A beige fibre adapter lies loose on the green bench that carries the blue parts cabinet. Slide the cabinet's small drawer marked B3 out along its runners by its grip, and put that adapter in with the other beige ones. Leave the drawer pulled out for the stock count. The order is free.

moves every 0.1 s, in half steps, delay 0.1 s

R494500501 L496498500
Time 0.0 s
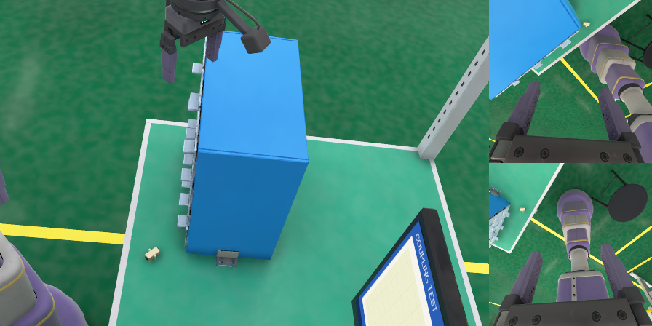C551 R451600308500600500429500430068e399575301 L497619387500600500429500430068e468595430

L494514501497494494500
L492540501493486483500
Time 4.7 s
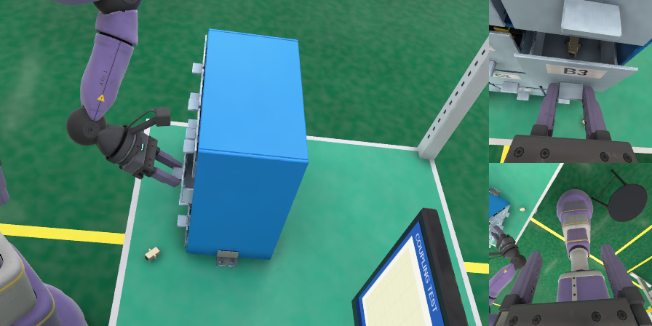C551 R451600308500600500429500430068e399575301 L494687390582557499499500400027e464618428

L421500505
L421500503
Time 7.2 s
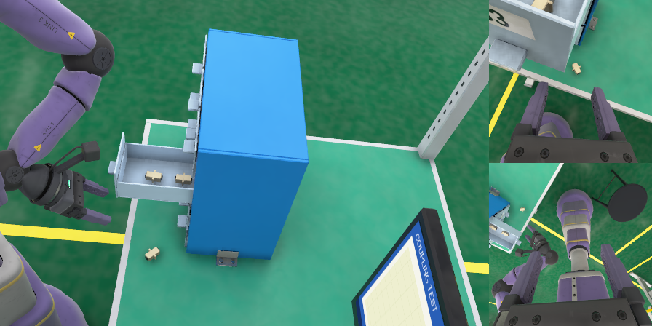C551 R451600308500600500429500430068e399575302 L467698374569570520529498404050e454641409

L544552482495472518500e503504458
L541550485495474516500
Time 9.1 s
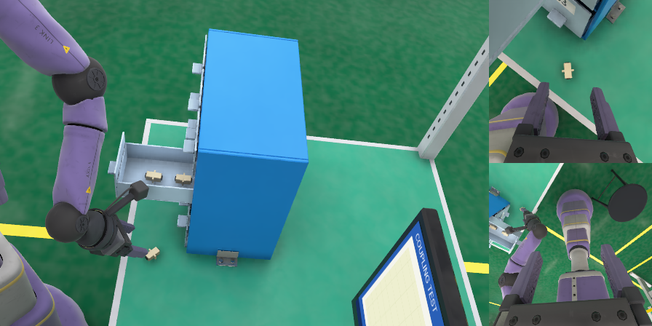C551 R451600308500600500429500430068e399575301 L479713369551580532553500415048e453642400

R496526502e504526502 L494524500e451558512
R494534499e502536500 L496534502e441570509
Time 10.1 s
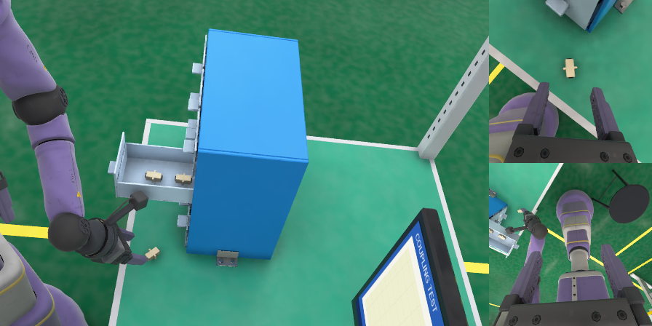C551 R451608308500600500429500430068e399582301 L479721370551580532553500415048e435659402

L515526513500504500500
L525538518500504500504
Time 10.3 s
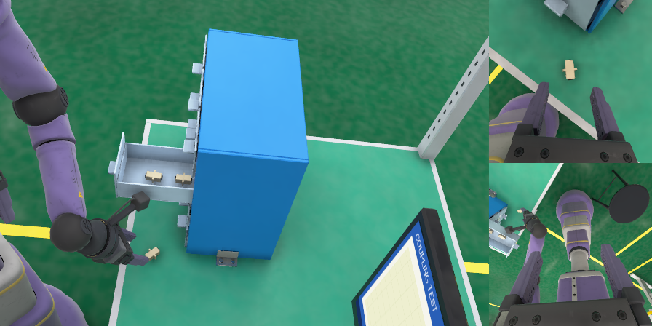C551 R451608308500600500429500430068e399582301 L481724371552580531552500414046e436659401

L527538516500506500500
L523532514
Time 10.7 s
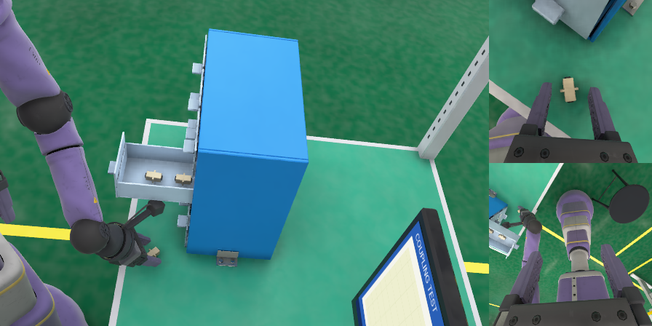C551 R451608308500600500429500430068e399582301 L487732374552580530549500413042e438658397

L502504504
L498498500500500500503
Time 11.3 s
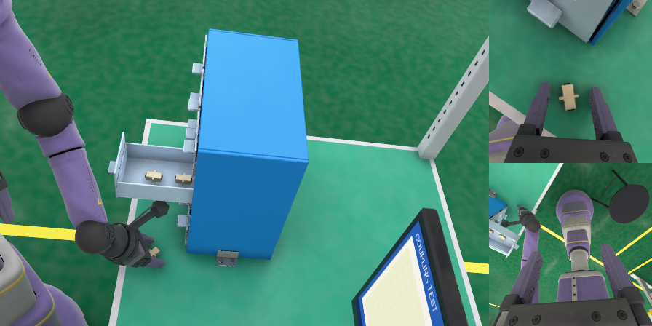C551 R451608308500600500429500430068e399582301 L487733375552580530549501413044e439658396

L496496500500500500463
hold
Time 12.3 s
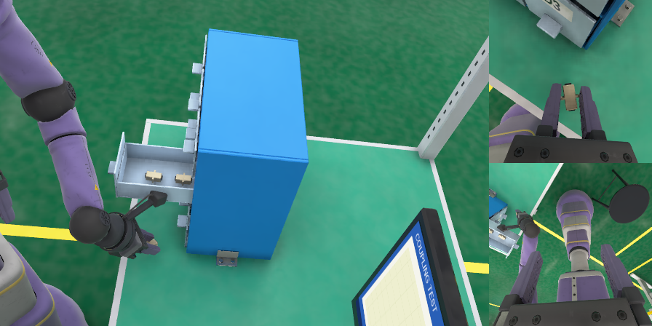C551 R451608308500600500429500430068e399582301 L486718373552580529548500412021e438658406

L491412487500506506500
L491426487497514516500
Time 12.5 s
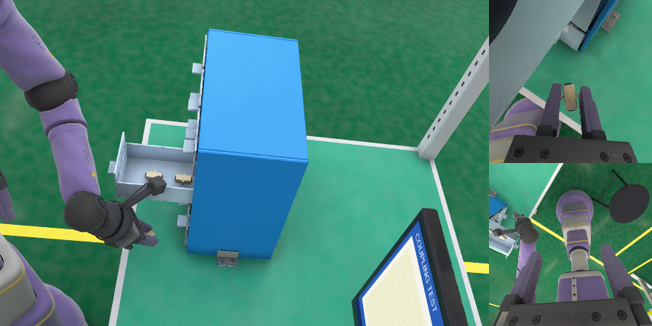C551 R451608308500600500429500430068e399582301 L485711372551581528547500412021e438657408

L491442489494520524500e528484520
L493450491494522528500
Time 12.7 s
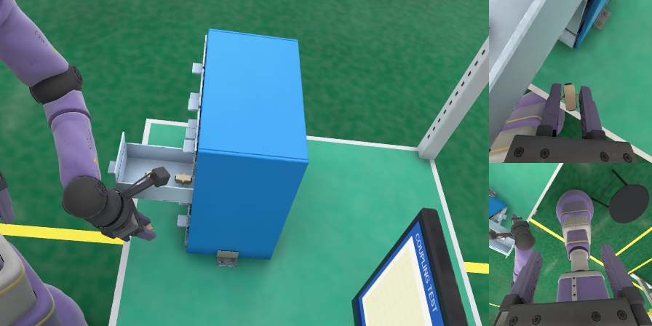C551 R451608308500600500429500430068e399582301 L484703371547585523541502409021e440656411

L493450491494522530500
L491450491494522530500
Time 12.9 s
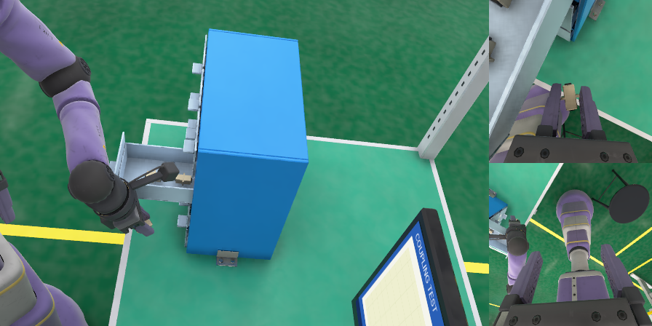C551 R451608308500600500429500430068e399582301 L484696369537592516531504405021e444653414

L491450489494522528500
L491448489494522528500
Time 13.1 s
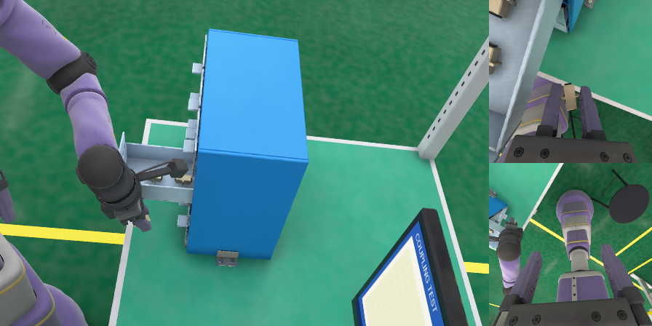C551 R451608308500600500429500430068e399582301 L483692369530595512524504403021e446652415

L491446491494522530500
L493446493494522530500e540472497
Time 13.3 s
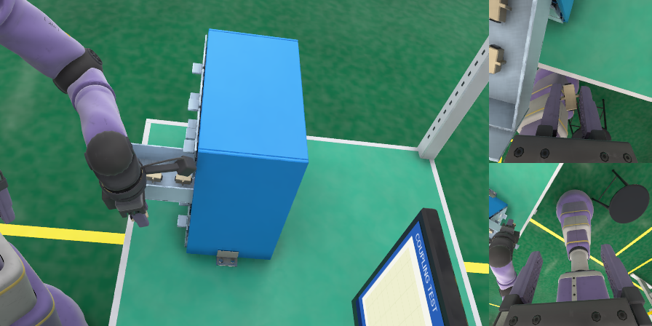C551 R451608308500600500429500430068e399582301 L482685367518598506513504401021e450650414

L492446501492522527500e547458510
L488444525494518522500e539450533
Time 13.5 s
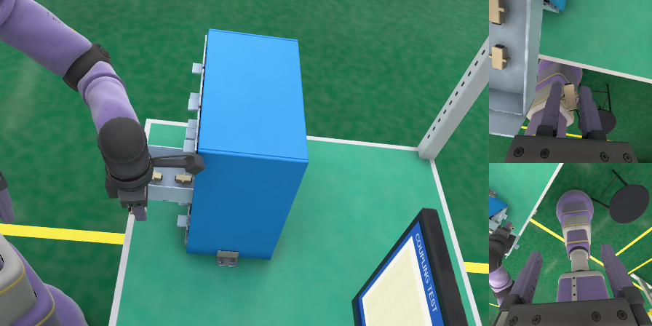C551 R451608308500600500429500430068e399582301 L482679367508600502504502400021e455645416

L486448551497512516500e529442557
L488466573499504510500e515428582
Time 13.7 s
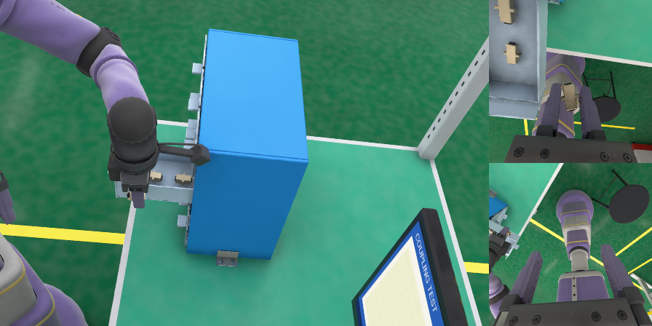C551 R451608308500600500429500430068e399582301 L480674372502600500499500400021e458639423

L491486588e500412590
L493494582
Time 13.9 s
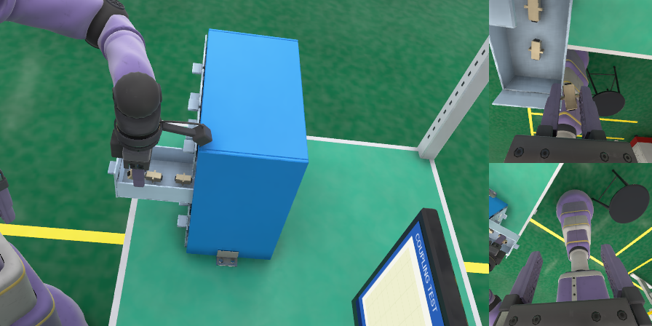C551 R451608308500600500429500430068e399582301 L480672379500600500499500400021e458635428

L493496566
L493498538
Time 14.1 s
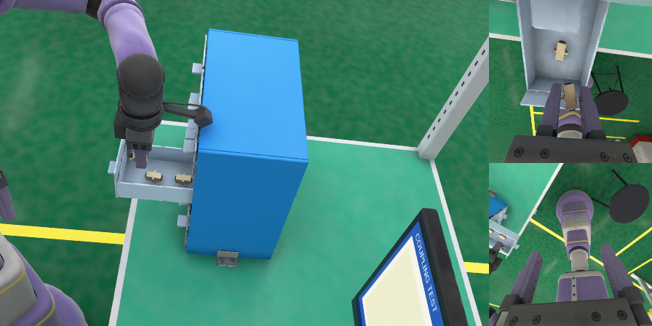C551 R451607308500600500429500430068e399582301 L480672389500600500499500400021e454626439

hold
hold
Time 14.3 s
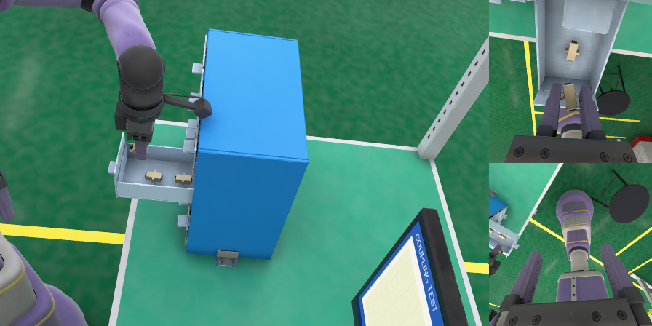C551 R451608308500600500429500430068e399582301 L479672391500600500499500400021e453626440

L498498502500502500500
hold
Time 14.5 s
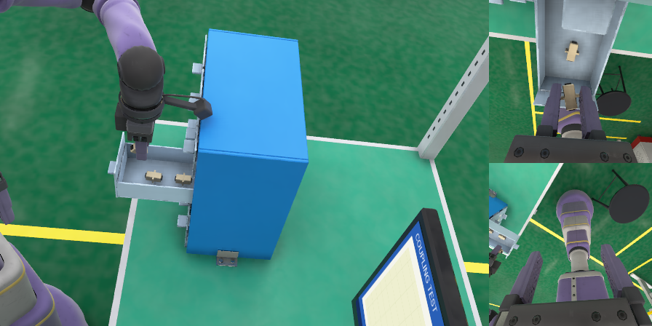C551 R451608307500600500428500430068e399582301 L480672391500600501498501400021e453626440

hold
hold
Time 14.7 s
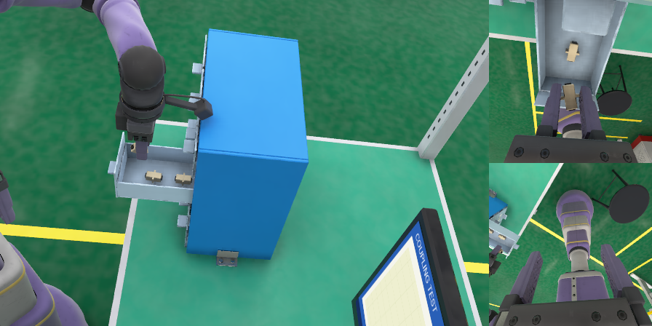C551 R451608308500600500429500430068e399582301 L480672391500600501498501400021e453626440

hold
L488520499
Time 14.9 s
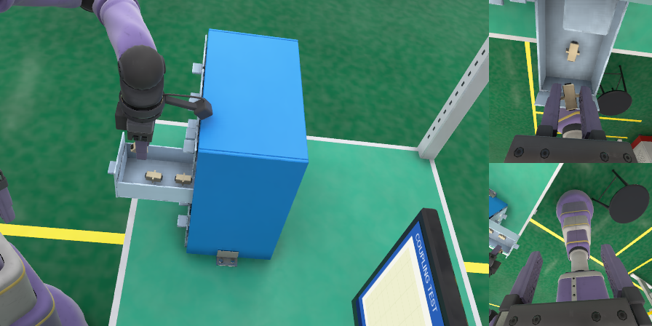C551 R451608308500600500429500430068e399582301 L479672391500600501498501400021e453626440

L482544498
L486548501
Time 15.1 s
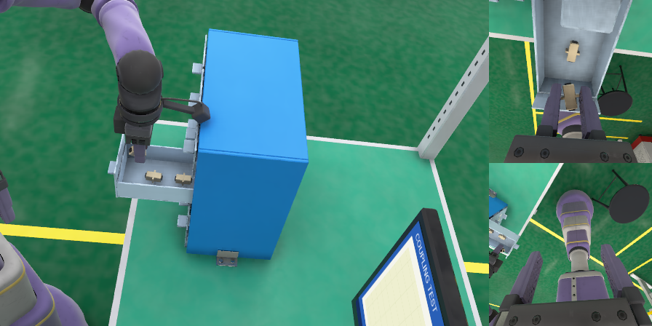C551 R451608308500600500429500430068e399582301 L478677390500600501498501400021e452627440

L490544503
L492538503
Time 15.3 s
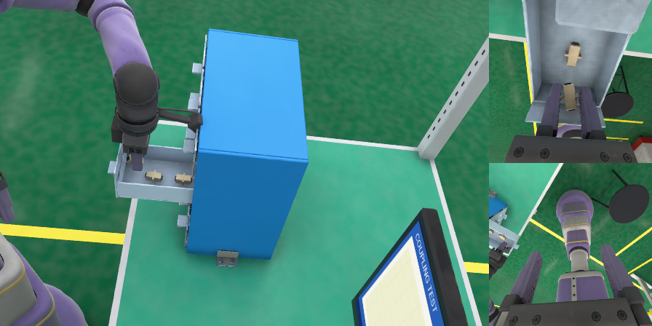C551 R451608308500600500429500430068e399582301 L477682391500600501498501400021e451629440

L494530503
L496524504
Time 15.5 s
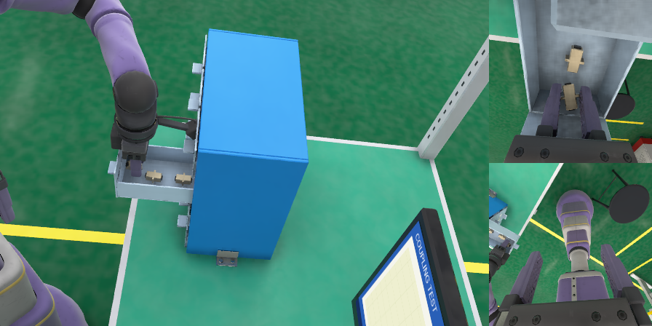C551 R451608308500600500429500430068e399582301 L477686391500600501498501400021e450631440

L496518502
L494514500
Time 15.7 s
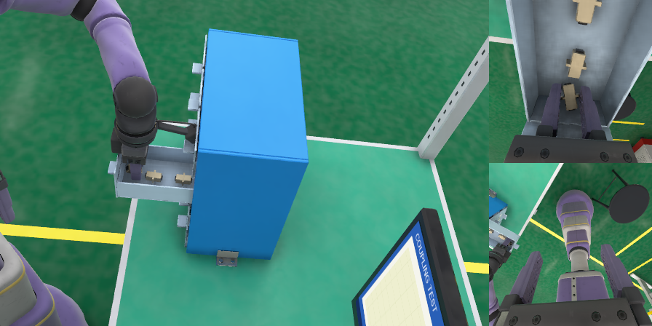C551 R451608308500600500429500430068e399582301 L477688391500600501498501400021e449631439

L492510499
L492508501
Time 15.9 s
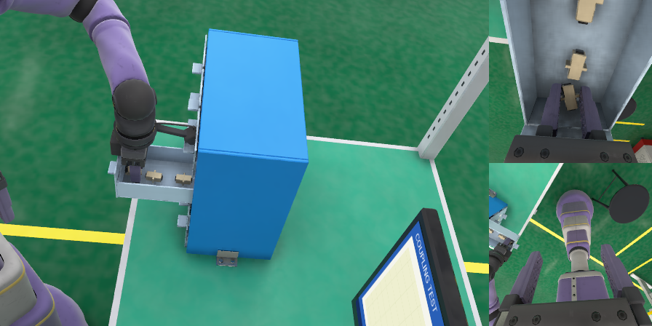C551 R450607308500600500429500430068e399582301 L476689391500600501498501400021e449632439

hold
L496506502
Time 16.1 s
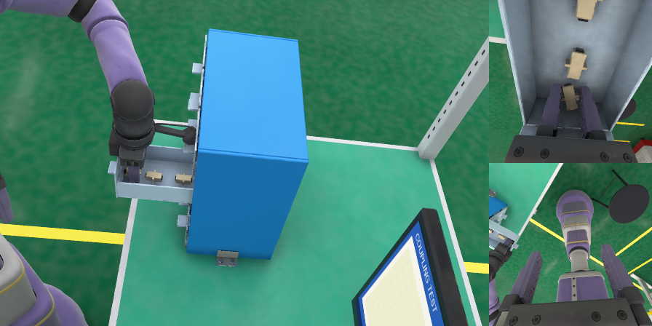C551 R451608308500600500429500430068e399582301 L476689391500600500498500400020e449632439

hold
L496506502500498500515
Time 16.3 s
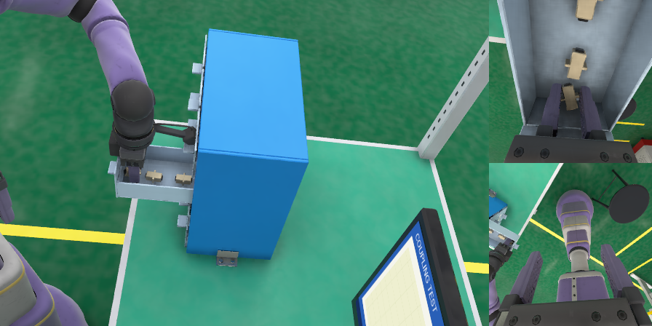C551 R451608308500600500429500430068e399582301 L476689391500600500498500400020e449632439

L496506502500498500513
L498504502500500500500
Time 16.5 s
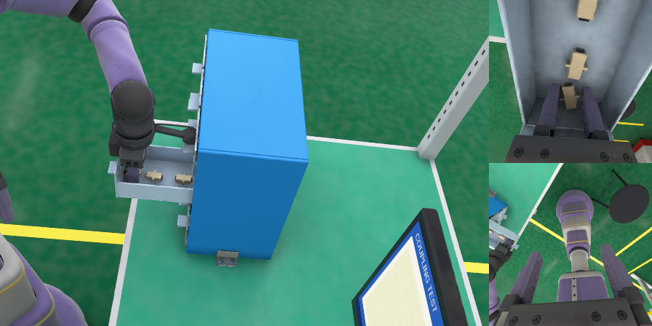C551 R451608308500600500429500430068e399582301 L476690391500600500499500400035e449632439

hold
L494492500
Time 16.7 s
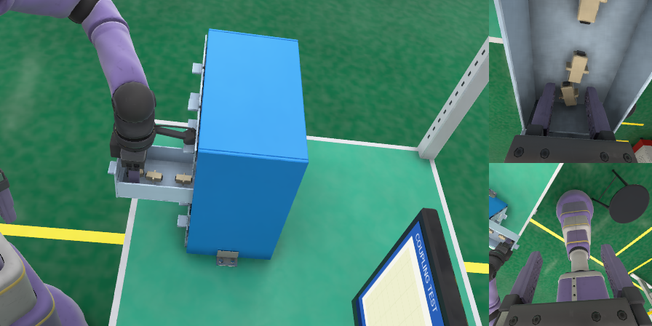C551 R451608308500600500429500430068e399582301 L476690391500600500499500400033e449632439

L496474500
L500454500
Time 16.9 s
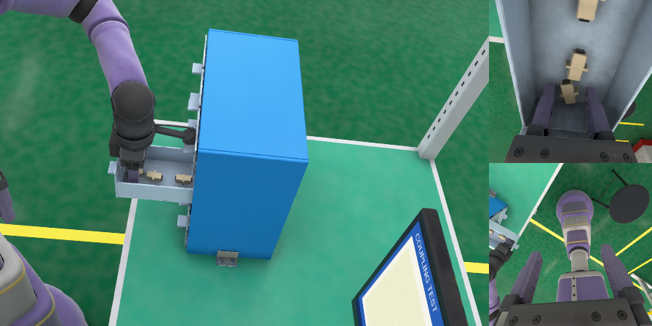C551 R451608308500600500429500430068e399582301 L476688391500600500499500400033e449631440

L498434498
L496420502500500500509
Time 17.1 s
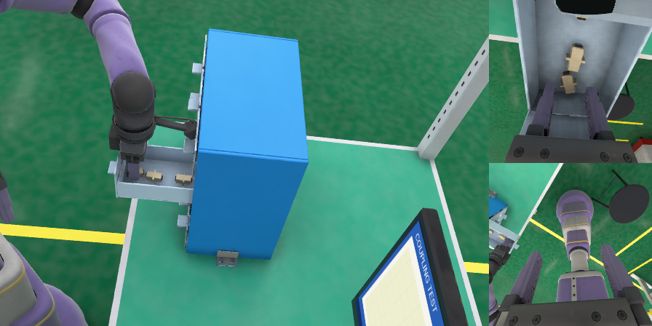C551 R451608308500600500429500430068e399582301 L476681391500600500499500400033e450629441

L492418521
L488426547500500500520
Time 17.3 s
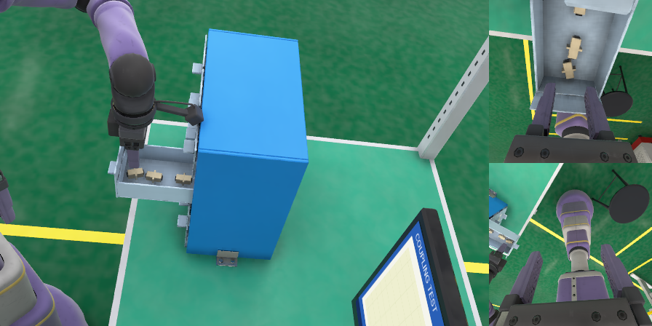C551 R451608308500600500429500430068e399582301 L476672393500600500499500400040e450626443

L482454571
L479478585502500502507
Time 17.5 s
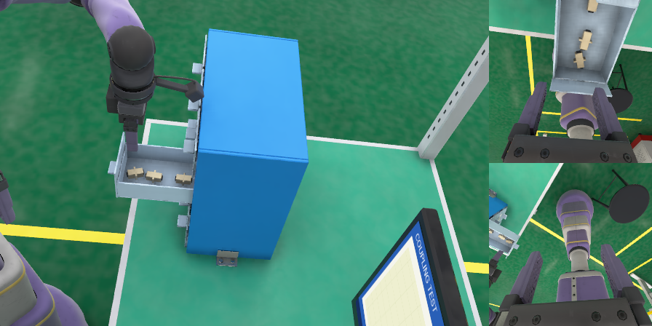C551 R451608308500600500429500430068e399582301 L475666400501600499499499400053e443628446

L480488577
L483490559502500500500
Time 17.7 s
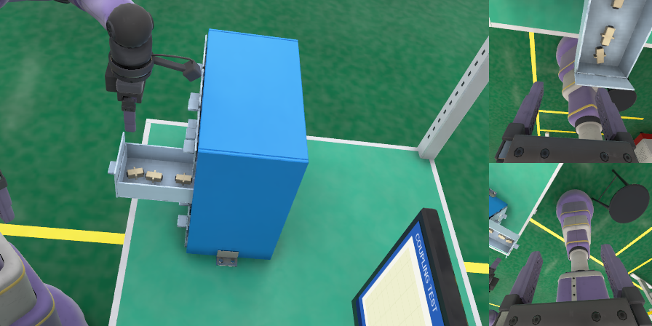C551 R450607308500600500429500430068e399582301 L473665409500600500499500400060e435629449

L489494533
hold
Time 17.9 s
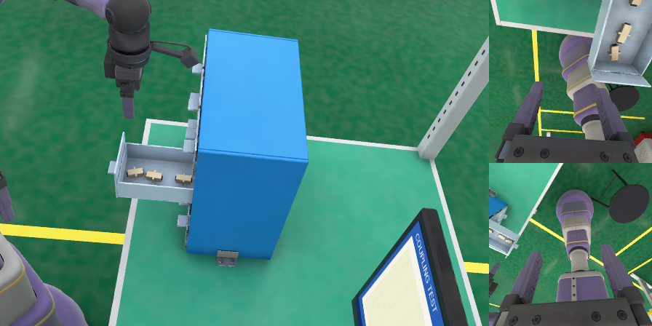C551 R451607308500600500429500430068e399582301 L472664413500600500499500400060e432629450

hold
hold
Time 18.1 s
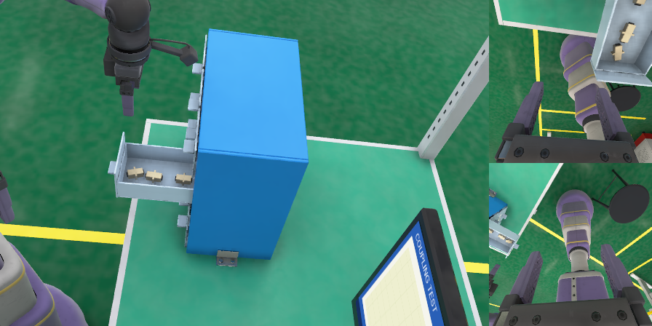C551 R451608308500600500429500430068e399582301 L472664413500600500499500400060e431629450

hold
hold
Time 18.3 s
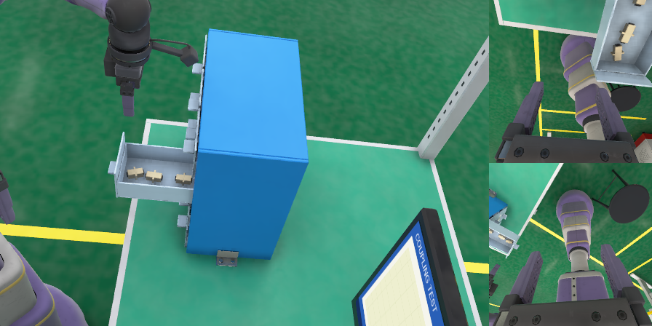C551 R451608308500600500429500430068e399582301 L472664413500600500499500400060e431629450

hold
hold
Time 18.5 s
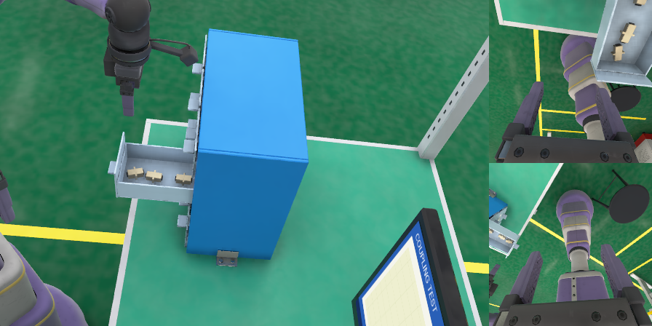C551 R451608308500600500429500430068e399582301 L472664413500600500499500400060e431629450

hold
hold
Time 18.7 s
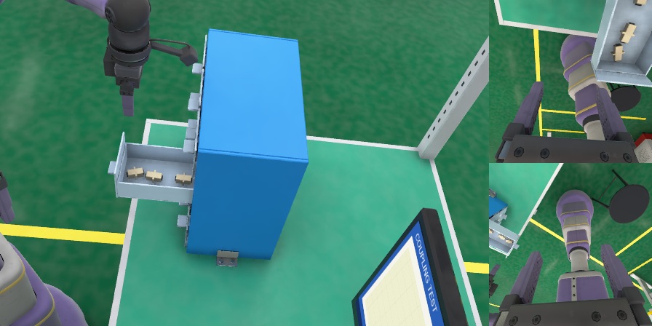C551 R451608308500600500429500430068e399582301 L472664413500600500499500400060e431629450

hold
